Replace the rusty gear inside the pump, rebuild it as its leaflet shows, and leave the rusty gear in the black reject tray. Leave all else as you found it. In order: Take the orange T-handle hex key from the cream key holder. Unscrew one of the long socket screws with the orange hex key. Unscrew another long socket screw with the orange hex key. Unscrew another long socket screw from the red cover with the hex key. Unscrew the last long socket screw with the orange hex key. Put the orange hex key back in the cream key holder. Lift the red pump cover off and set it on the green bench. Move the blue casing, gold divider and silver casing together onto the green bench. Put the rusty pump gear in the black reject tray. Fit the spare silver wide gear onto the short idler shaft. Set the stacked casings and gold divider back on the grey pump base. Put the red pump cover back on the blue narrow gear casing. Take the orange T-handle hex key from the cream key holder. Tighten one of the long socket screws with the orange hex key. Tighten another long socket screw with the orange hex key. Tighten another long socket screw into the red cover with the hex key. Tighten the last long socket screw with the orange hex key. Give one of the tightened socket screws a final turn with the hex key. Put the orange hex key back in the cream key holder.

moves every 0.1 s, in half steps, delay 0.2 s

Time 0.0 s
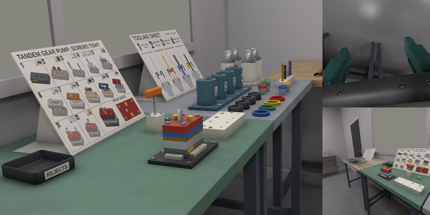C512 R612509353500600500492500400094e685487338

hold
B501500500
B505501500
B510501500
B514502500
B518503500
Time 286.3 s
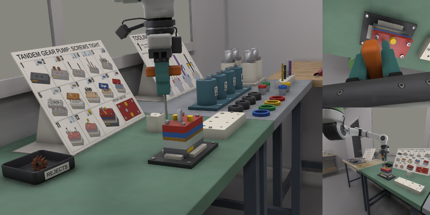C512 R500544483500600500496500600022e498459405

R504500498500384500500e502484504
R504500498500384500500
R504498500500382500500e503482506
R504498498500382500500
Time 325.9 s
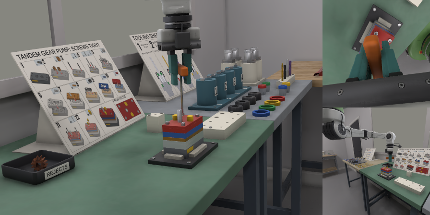C512 R511542501500600499599500517022e494466423

hold
R500496500502490500500
R500490500502476500500
R500486500500456500500
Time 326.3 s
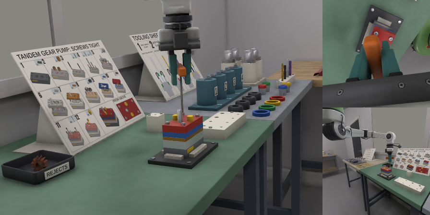C512 R511542501500600499599500510022e494465423

R502488500500436500500e502486502
R502490502500412500500e502484504
R502490502500394500500e500490500
R500492500500386500500e500492500
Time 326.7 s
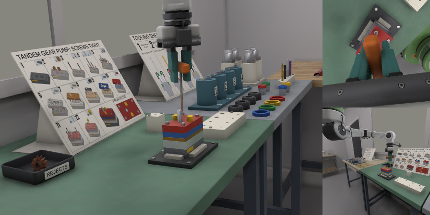C512 R511540501500600500592500539022e494464422

R500498500500382500500e502486504
R500500500500382500500
R502498502500384500500e503486506
R500498502500384500500
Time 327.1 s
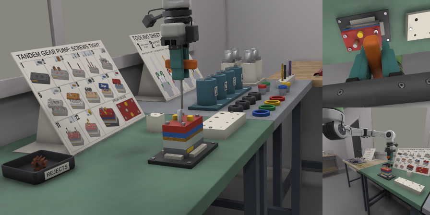C512 R511539501501600500534500594022e495461423

R500500502500382500500e500490502
R500500500500382500500e503484506
R500498500500382500500
R500500500500384500500e502488504
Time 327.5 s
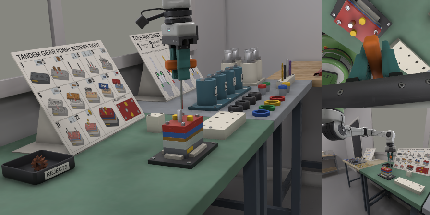C512 R511539502500600500450500586022e495459423

R498498500500384500500
R500498502500382500500e502484504
R500500500500382500500e505478507
R500500500500384500500
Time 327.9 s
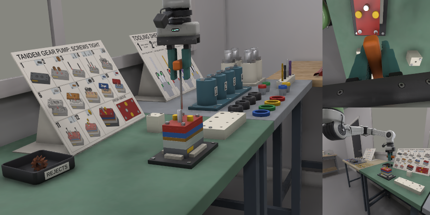C512 R511539502500600500402500518022e496456424

R500498500502384500500e504482504
R500498498502382500500
R500498498500382500500e505478506
R500500498500382498500
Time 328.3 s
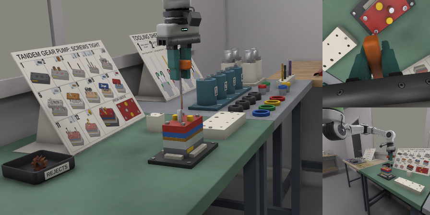C512 R511539502499600500423500436022e496452425

R500500498500382500500e507476507
R500498498500382500500
R502498500500386500500
R500498500502402500500e500502498
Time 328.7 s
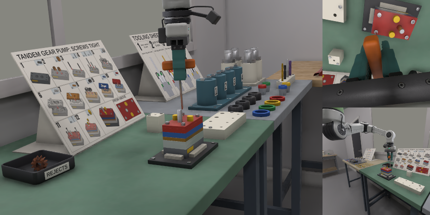C512 R511539501499600500511500401022e498447427

R500500500500426500500
R500500498500458500500
R502498500500484500500
hold
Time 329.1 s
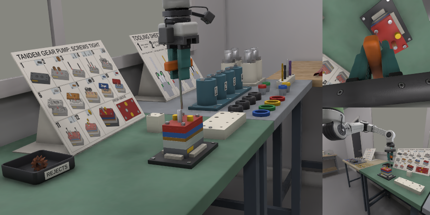C512 R511539501500600500566500425022e498447427

hold
R500510500
R500518500
R500518500
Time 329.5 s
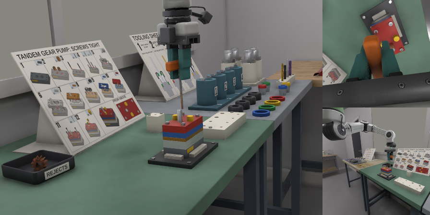C512 R511539501500600500571500430022e498447427

R500510500500504502500
R500504500500530500500
R500502500500560500500
R500502500500588500500e495516494
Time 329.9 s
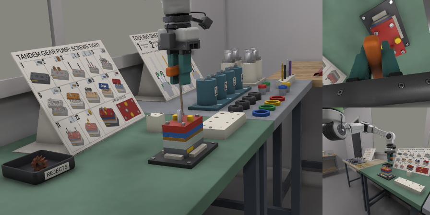C512 R511542501499600500570500429022e497449428

R500502502500608500500
R500502502500618500500e495518494
R500502502500620500500
R500502502500620500500e498516496
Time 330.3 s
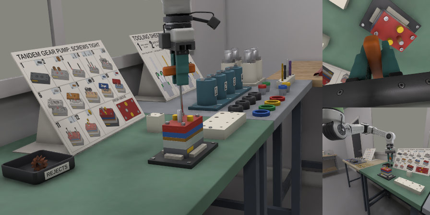C512 R511542501499600500518500402022e496452427

R500502502500620500500
R500502500500620500500e498514496
R500502500500620500500
R502502500500620500500e498514496
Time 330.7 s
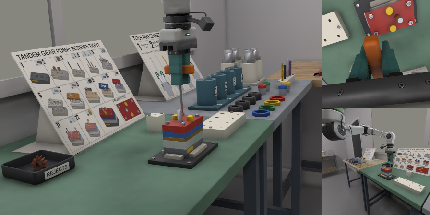C512 R511542502499600500435500424022e496456425

R502502500500618500500
R502502500500618500500e498516496
R500502500500620500500e498514496
R500502500500620500500
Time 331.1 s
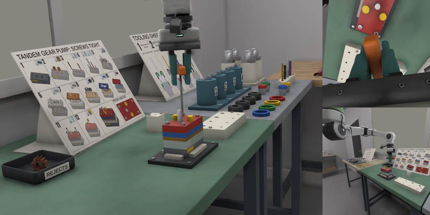C512 R511542502500600500400500502022e495459424

R500502500500618500500e498514496
R500502500500618500500e500506500
R500502498500620500500
R500502498500620500500e500508498
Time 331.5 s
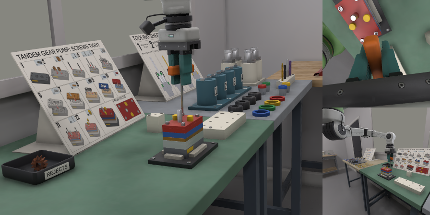C512 R511542502501600500438500579022e495462424

R500502498500620500500
R500502498500618500500e498510496
R500502498500618500500e498508496
R500502498500620500500
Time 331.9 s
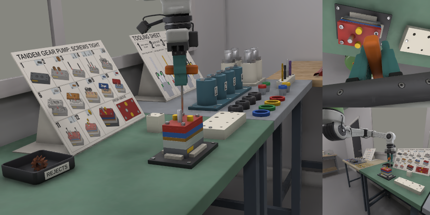C512 R511542502501600500522500597022e495463423

R500502500500616500500e500506500
R498502500500600500500
R500502500500576500500
R500496500500534500500
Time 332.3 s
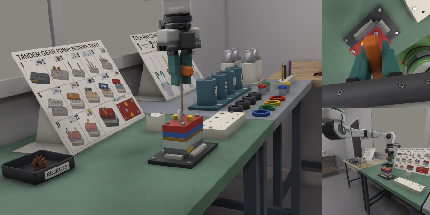C512 R511542501500600499593500537022e494465423

R500490500500494500500e502486502
R500486500500460500500
R500486500500436500500
R502490500500412500500e500492496
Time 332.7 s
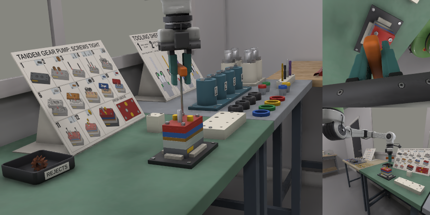C512 R511542501500600499598500518022e494465423

R502492500500394500500e502482502
R502494502500384500500e502482504
R500496502500382500500
R500498502500384500500e500492500
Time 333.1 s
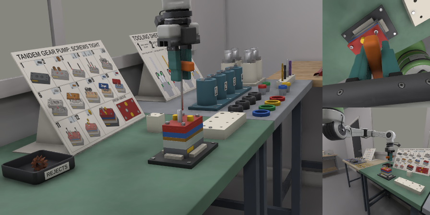C512 R511539501501600499570500572022e495462423

R500500500500384500500
R500500502500382500500e502484504
R500500502500382500500
R500498502500384500500e502484504
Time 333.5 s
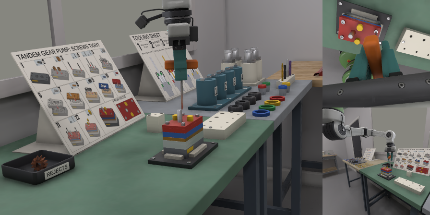C512 R511539502501600500480500598022e495459423

R500498500500384500500
R500498500500382500500e502484504
R500500500500382500500
R500498500500384500500e505480507
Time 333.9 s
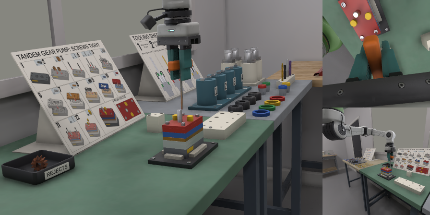C512 R511539502500600501418500557022e495457424

R500500500500384500500
R498498500500382500500e505478507
R498500498500382500500
R500498498500382500500e505480506
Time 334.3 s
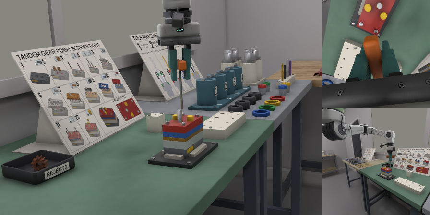C512 R511539502499600501403500474022e496454425

R500500498500382500500e507476509
R500498500500384500500
R500498500502384500500e507478507
R500498498502382500500
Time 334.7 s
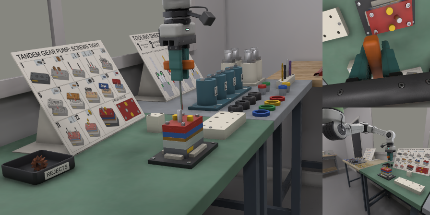C512 R511539502499600500458499409022e497449427

R502498498500386500500
R502500498500402500500e500502500
R500500500500424500500
R500500500500456500500
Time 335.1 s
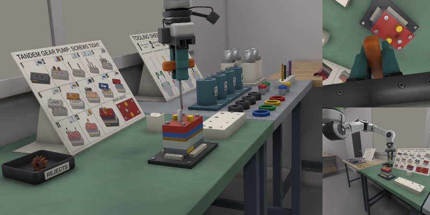C512 R511539501499600499550500413022e498445428

hold
hold
hold
R500508500
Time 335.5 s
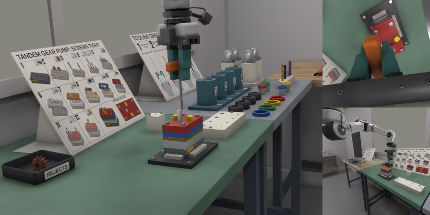C512 R511539501499600499571500430022e498446428

R500516500
R502516500
R502510500502504500500
R500506500500528500500
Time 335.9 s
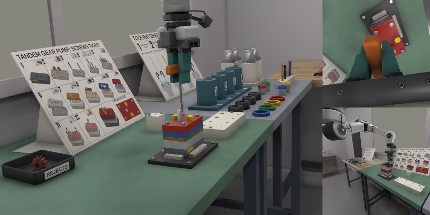C512 R511542501500600499571500430022e498447429

R500502500500558500500
R500502500500590500500e495516494
R500502500500610500500
R500502502500618500500e495520493
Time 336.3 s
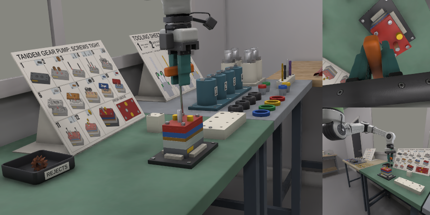C512 R511542501499600500548500412022e497449428

R500502502500620500500
R500502502500620500500e495520493
R500502502500620500500e495518494
R500502502500620500500e498514498
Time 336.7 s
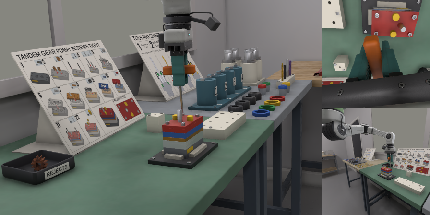C512 R511542502499600500454500411022e496454426

R500502500500620500500
R500502500500620500500e498516496
R502502500500620500500
R502502500500620500500e498514496
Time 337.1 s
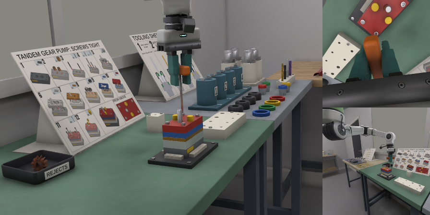C512 R511542502500600501405500469022e496456425

R502502500500620500500
R502502500500620500500e498514496
R502502500500620500500
R500502500500620500500e497512494
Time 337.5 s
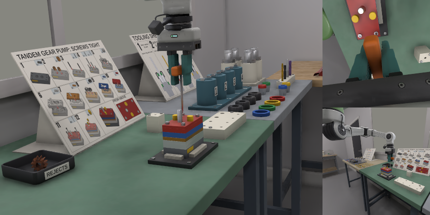C512 R511542502500600500422500563022e495460424

R500502498500622500500e500506500
R500502498500620500500
R500502498500620500500e500510500
R500502498500620500500
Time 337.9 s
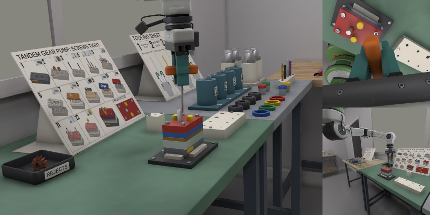C512 R511542502500600500489500599022e495462424

R500502498500620500500e498512496
R500502498500620500500e500504500
R500502500500616500500
R500502500500600500500
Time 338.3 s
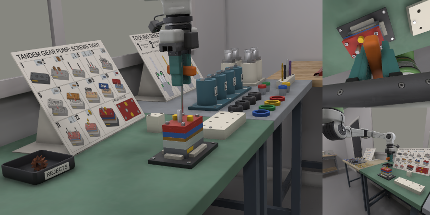C512 R511542501500600500570500571022e494464423

R498502500500576500500e498506498
R500496500500534500500
R500490500500492500500
R500486500500460500500e502490498
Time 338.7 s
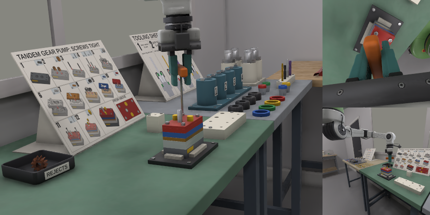C512 R511542501500600499599500514022e494465423

R500486500500436500500e502486498
R502488500500412500500e502486500
R502490502500394500500e502482504
R502494502500386500500e502484504
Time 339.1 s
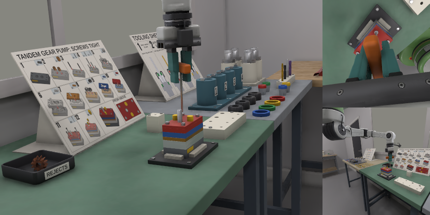C512 R511540501500600500588500548022e494463423

R500498502500384500500
R500498500500382500500e502490504
R500498500500382500500
R502498502500384500500e502484504
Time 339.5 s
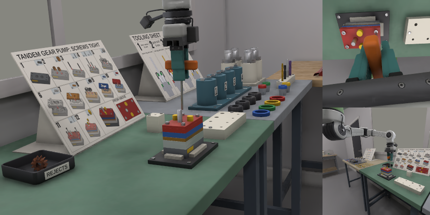C512 R511539502501600500512500599022e495460423

R500500502500384500500
R500500502500382500500e503484506
R500500500500382500500
R500498500500382500500e502484504
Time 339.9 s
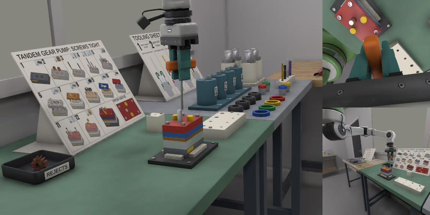C512 R511539502500600500432500573022e495457424

R500500500500384500500
R498498500500384500500e505480506
R498500500500382500500
R500498500500382500500e505478506
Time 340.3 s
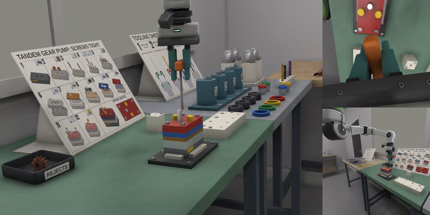C512 R511539502500600501400500495022e496454425

R500498500500382500500
R500498498500384500500e507474509
R500500498500384500500
R500498500502382500500e507478507
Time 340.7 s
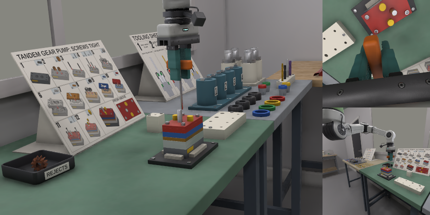C512 R511539502500600500431500427022e497451426

R500500500502382500500
R500498498500382500500e509474511
R502500498500386500500
R500498498500402500500e498506496
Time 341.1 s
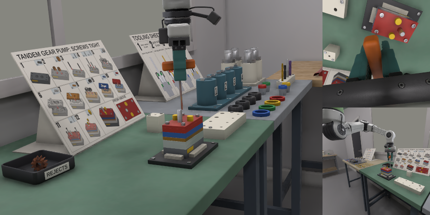C512 R511539502499600500512500401022e498446428

R500498500500424500500e488534485
R500500500500458500500
R502500500500486500500e495514494
hold
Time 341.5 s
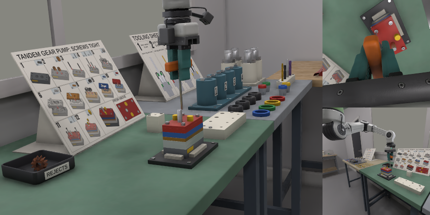C512 R511539501500600500569500428022e498446427

hold
R500510500
R500518500
R500516500
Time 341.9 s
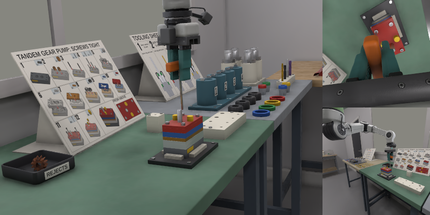C512 R511540501500600500571500430022e497449427

R500510500500504500500
R500504500500528500500
R500502500500558500500e498508496
R500502500500590500500
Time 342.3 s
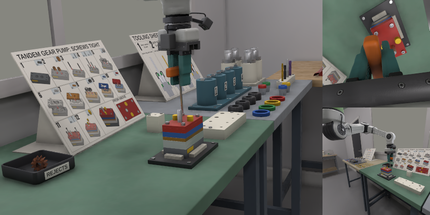C512 R511542501500600499569500427022e497450427

R500502500500610500500e495520493
R500502502500618500500e498514496
R500502502500620500500
R500502502500620500500e495520493
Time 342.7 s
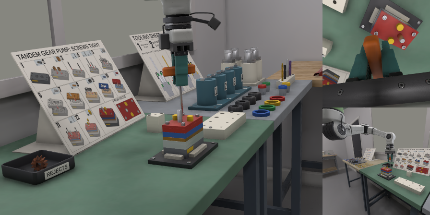C512 R511542502499600500507500400022e496453426

R500502500500620500500e497514494
R500502500500620500500
R500502500500620500500e497516494
R502502500500620500500
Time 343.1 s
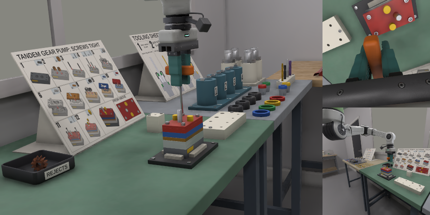C512 R511542502499600500427500431022e496456425

R502502500500620500500e498512496
R502502500500620500500
R502502500500620500500e498514496
R502502500500620500500e500508500
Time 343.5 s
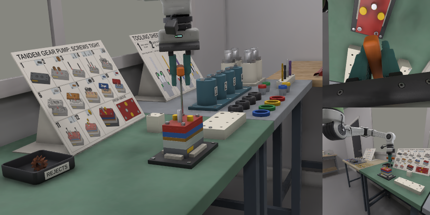C512 R511542502500600501401500513022e495459424

R500502500500620500500
R500502498500620500500e497514494
R500502498500620500500
R500502498500620500500e500504500
